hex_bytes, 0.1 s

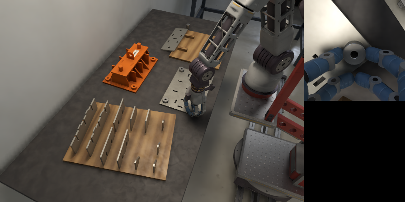R 188 814 650, 0 100 0, 45 0 -89, 25, tips 19 -20 147, 18 21 147, -18 8 142, -18 -8 143. Base. Camera 840, 0 75 66, 100 0 0

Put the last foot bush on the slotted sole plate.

800800800800800800C9B8007F4802800800800800800800800800800800800800
